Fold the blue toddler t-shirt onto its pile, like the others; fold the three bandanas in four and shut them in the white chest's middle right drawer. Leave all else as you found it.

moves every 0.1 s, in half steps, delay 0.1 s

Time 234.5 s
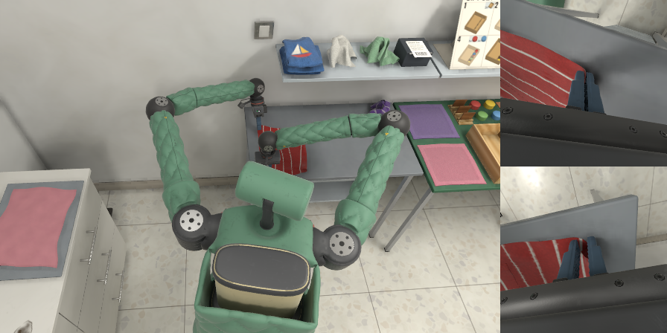C553 R528848505499600500400499490009e643752490 L518840566511590457494543590002e413767521

R507500500500500500495
R507500500
R508502498
hold
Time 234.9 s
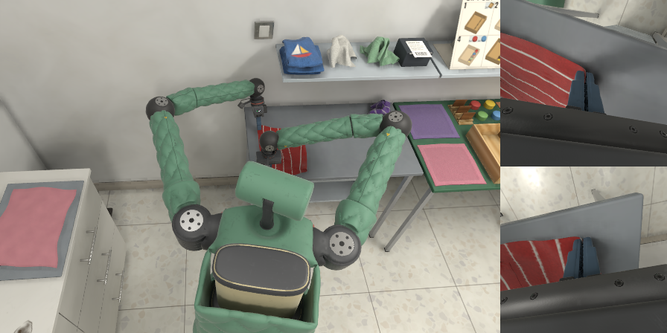C553 R530848505499600500400499490002e645752489 L518841566511590457494543590002e413767520

R504500498
hold
hold
R501502498
hold
R501500498
hold
hold
R501502498
hold
hold
R501500498
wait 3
R501502498
hold
hold
R501500498
hold
hold
R501502498
hold
hold
R501500498
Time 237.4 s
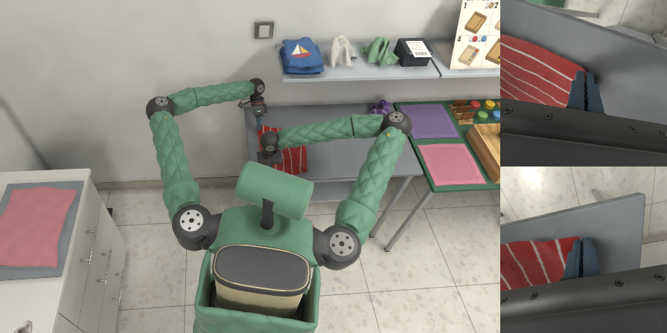C553 R530848505499600500400499490002e645752489 L518840566511590457494543590002e413767520

hold
hold
R501502498
hold
hold
R501500498
hold
hold
R501502498
hold
hold
R501500498
hold
hold
R501502498
hold
hold
R501500498
hold
hold
R501502498
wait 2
R501500498
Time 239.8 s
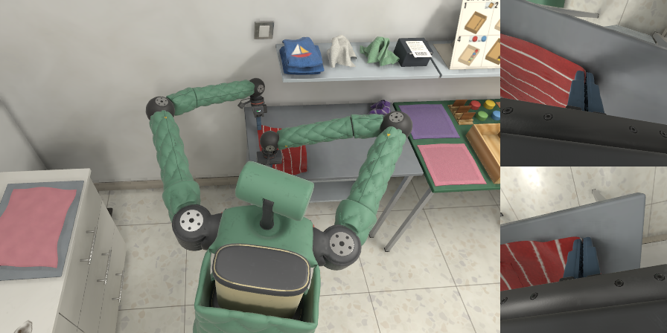C553 R530848505499600500400499490002e645752489 L518840566511590457494543590002e413767520

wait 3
R496488495501500498500 L498486496502500501500e513498506
R490474494500500496500 L496474495501502506500e514490504
R482458491501502494500 L491460495500504507500e517482503
R477446488502502492500 L488452493501504510500e515480502
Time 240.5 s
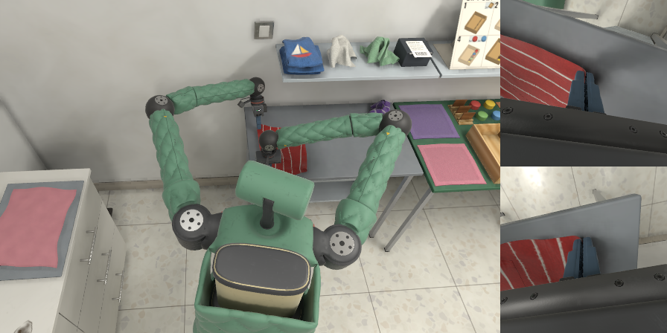C553 R529846504501600500400501490002e644750490 L518838566509590458494543590002e413765520

R475440487500500493500 L485448491501504510500e513476501
R472440488499500494500 L482446491501506510500e513476501
R471442489 L479446492498506511500e514474499
R470442491501500498500 L476446493498504511500e512478500
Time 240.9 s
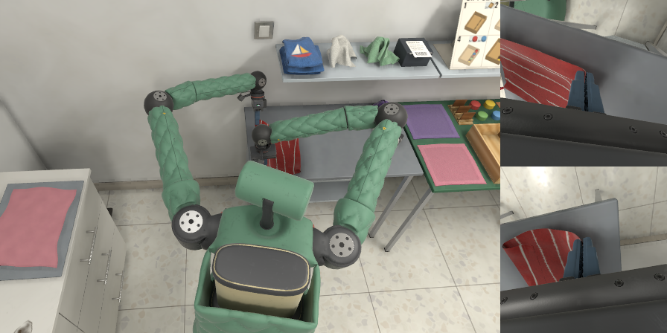C553 R524834502506600501401506491002e637741491 L514828565501591458494542591002e413758519

R470444491 L475448491500504512500e510478499
R466442491 L472446492500506512500
R466444491 L470446491499506513500
R466446491 L468444492499506513500
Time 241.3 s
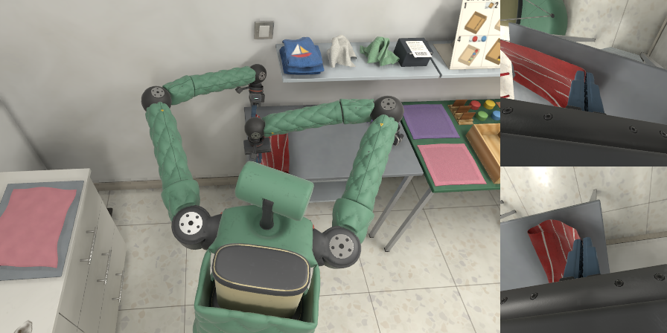C553 R516822501506600501401507491002e631734491 L509817563492590457494542590002e412750517

R467446489e472478504 L468446492500506512500
R465446488e475478503 L468448492500504512500
R464444490500500504500e477484502 L466446491500504512500
R464448490499500506500 L466446491497506512500e511458490
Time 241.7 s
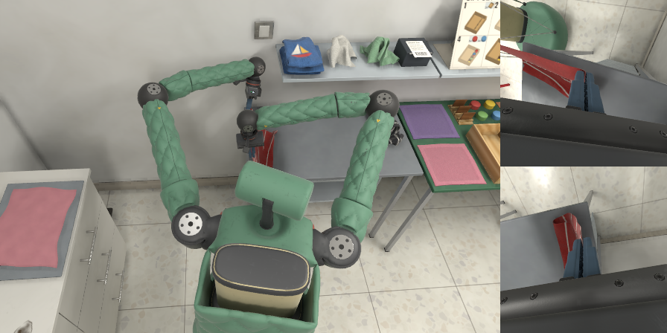C553 R509811499506600501401506491002e624727491 L502805562483589457494542590002e410744515

R464446490499500509500 L466446491499506513500e516444486
R464446490499500509500 L465444488499506513500e511454486
R463446491499500509500 L462446489500506512500e506464487
R463448491499500509500 L461448490500506512500e512450484
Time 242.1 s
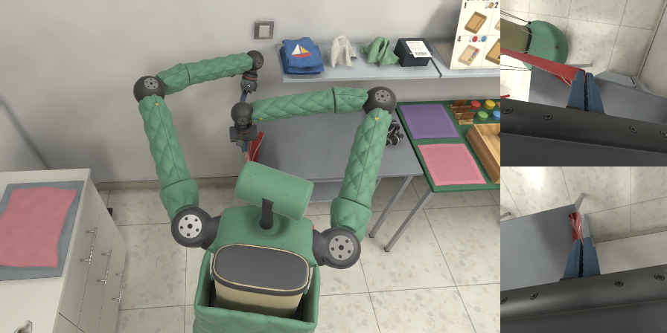C553 R500800497501600500400501491002e620723490 L494794560473586457494543590002e410732510

R469458493 L468458492500504512500e516456486
R479470492500500504500 L476468493499504509500e512480496
R489484495 L489484495
R498492499
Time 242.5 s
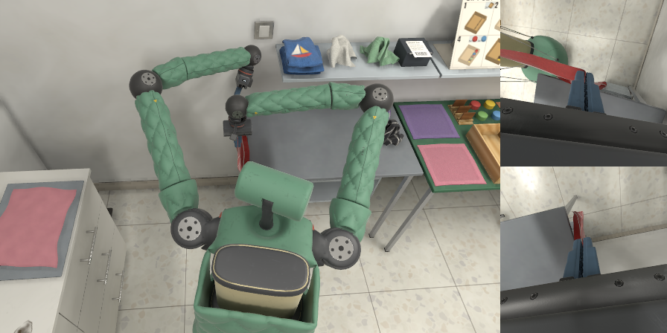C553 R493791496496600500400496491002e617720490 L487786559465584458494542590002e409723506

hold
hold
hold
hold
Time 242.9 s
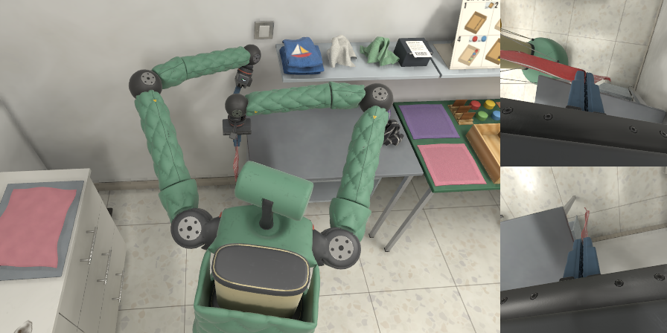C553 R493790496496600500400496491002e617720490 L486785559465584458494543590002e409722506

L502496497
R502498497
L502496497
hold
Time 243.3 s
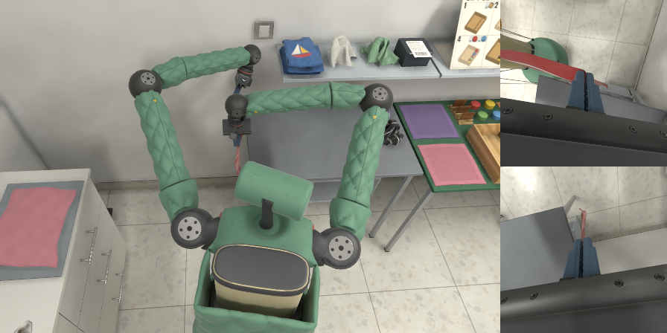C553 R493790496496600500400496491002e617720490 L486785559465584458494543590002e409722506

L502496497
hold
hold
hold
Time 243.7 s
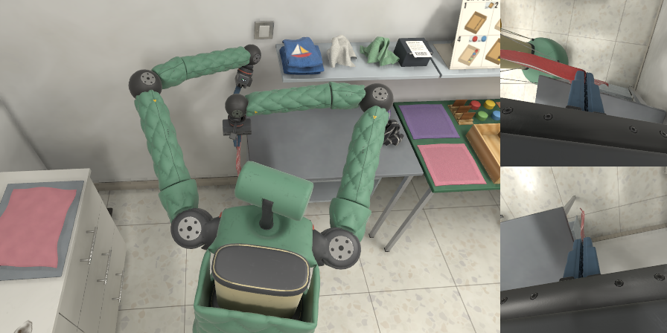C553 R493790496496600500400496491002e617720490 L486785559465584458494543590002e409722506

hold
hold
hold
hold
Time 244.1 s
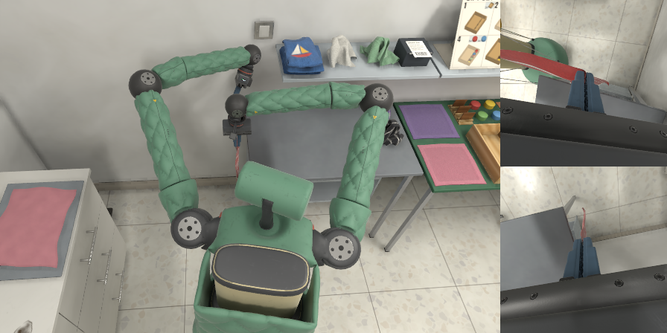C553 R493790496496600500400496491002e617720490 L486785559465584458494543590002e409722506

hold
hold
hold
hold
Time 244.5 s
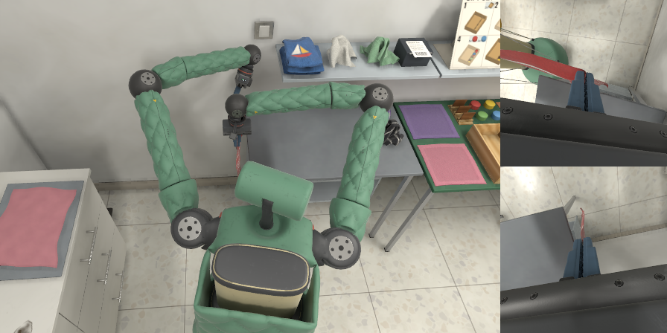C553 R493790496496600500400496491002e617720490 L486785559465584458494543590002e409722506

hold
hold
hold
hold
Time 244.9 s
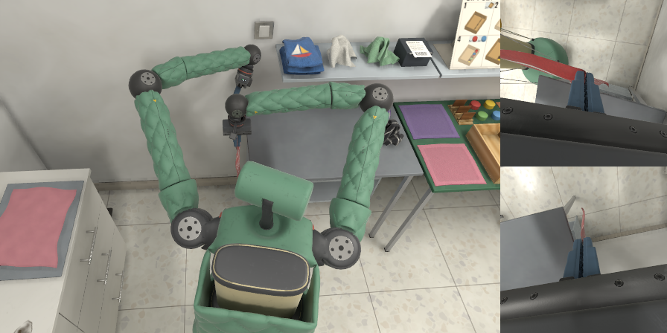C553 R493790496496600500400496491002e617720490 L486785559465584458494543590002e409722506

hold
R504508498501500503500 L506508499
R510522499 L510522499
R516538501500500504500 L518540502497500501500
R521548501500500507500 L521548504e530532528
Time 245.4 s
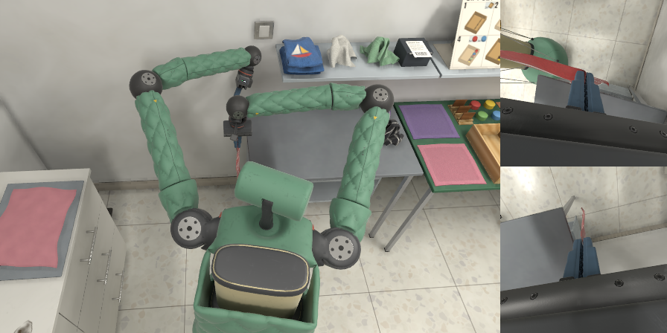C553 R494793496495600500401495491002e618722491 L487788559465584458494543590002e410724507

R526552500500500507500 L526552504498500499500e533532527
R527550498500500507500 L527552502498500499500e534534528
R526548500499500506500 L528548501497498501500e536538529
R528546501499500506500 L529546502e539538529
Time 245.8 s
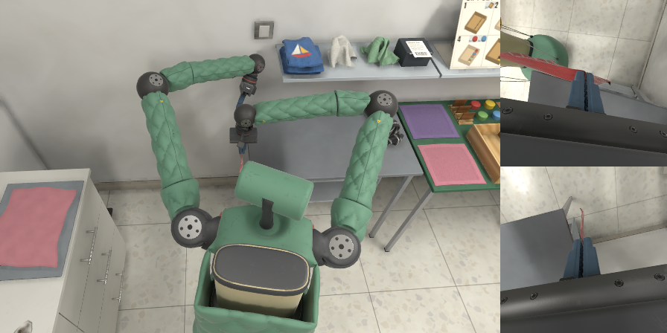C553 R499804497490599500401490491002e625730492 L492799560465583456494545589002e415729511

R531546500500500507500 L531546503498500499500e540540530
R532544501500500507500 L532546501498500499500e542538528
R535544500499500509500 L534544502498500499500e546538528
R538546500499500509500 L537544501497500501500e549540528
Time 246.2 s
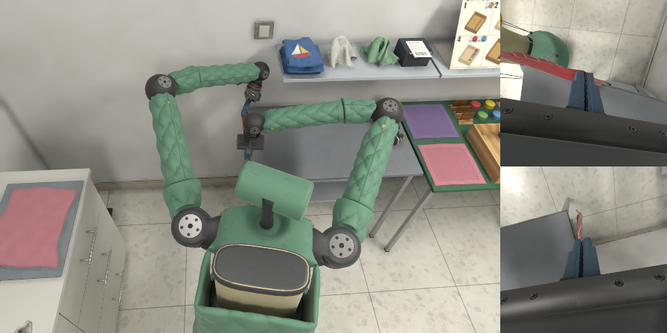C553 R505815497485599499402485491002e634738491 L499810561465582454493547588002e421735515

R541544502499500509500 L541544502496500500500e549544528
R543540503499500509500 L544538501e551542527
R544534501499500509500 L544534501498500499500e554538524
R546530498499500509500 L547528501498500499500e558538524
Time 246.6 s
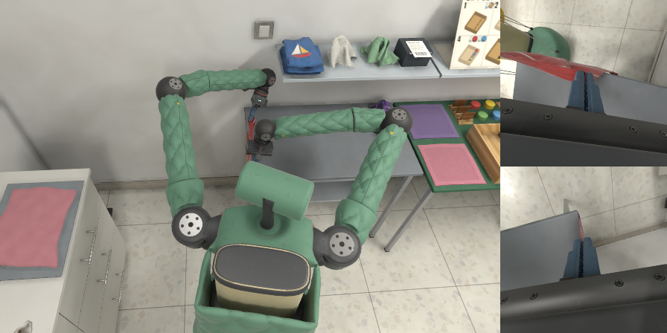C553 R513825498478598499403478491002e645747488 L507820562465580452493549587002e429741519

R547522501501500510500 L548524502497500498500e557536521
R548520502499500509500 L548518502
R552518504499500509500e565538460 L548516502499498497500
R555516503498500511500e563536454 L550514503499498497500
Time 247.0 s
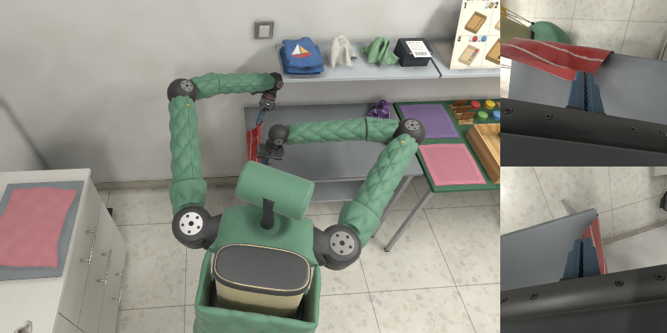C553 R524831499471596498405471491002e659755481 L518826563466579450494551586002e438746523

R556512501498500511500 L555510503498498496500
R556508501499500509500 L556508501
R546504502500500507500 L544506501498500499500e556530511
R532500501499500506500 L532502501498500499500e547524508
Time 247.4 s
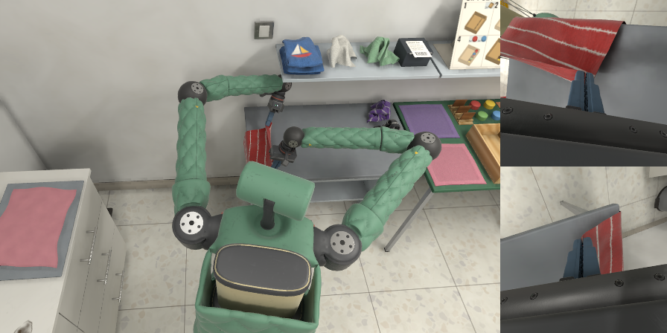C553 R536835499464593498407464491002e673762470 L529829564468579448494553585002e448750525

R512498500 L513498501e530516504
R500498500
hold
hold
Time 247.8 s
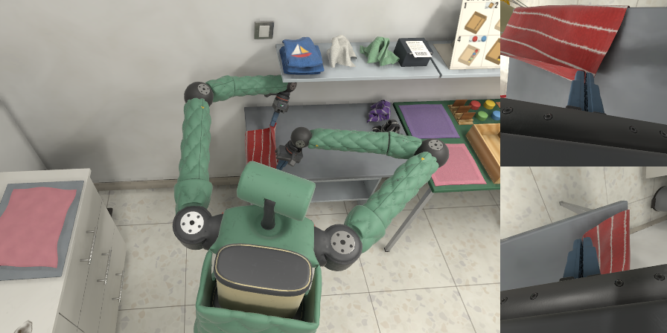C553 R540835500461592497408461492002e677764465 L534829564468579447494554584002e452751525

hold
hold
hold
R496498500 L496498500
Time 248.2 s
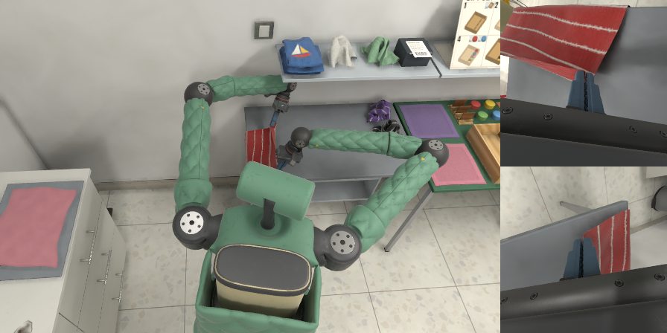C553 R541835500461592497408461492002e677764465 L534829564468579447494554584002e453751525

hold
hold
hold
hold
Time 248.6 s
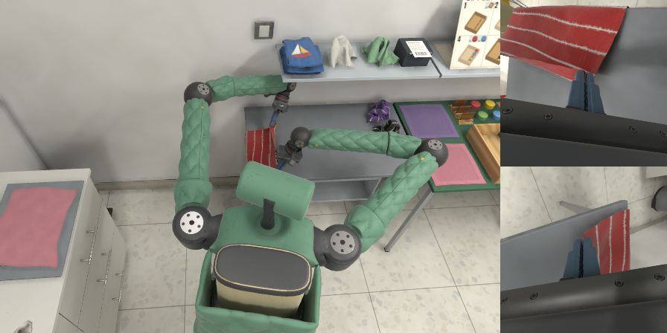C553 R540835500462592497408461492002e677764466 L534829564468579447494554584002e452751525

hold
R499496497
R510496499 L510498499
R522498499 L523498500
R538498500502500501500 L538498503499498497500
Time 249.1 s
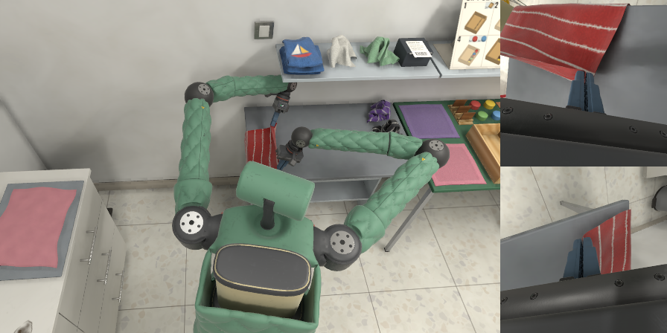C553 R542835500462592497408461491002e678764465 L535829564468579447494554584002e453751525

R548498502 L547498503e555528506
R553496502 L552498504e566524503
R551496501 L550498503502500497500e562524503
R551496501e530506460 L550498503e562530503
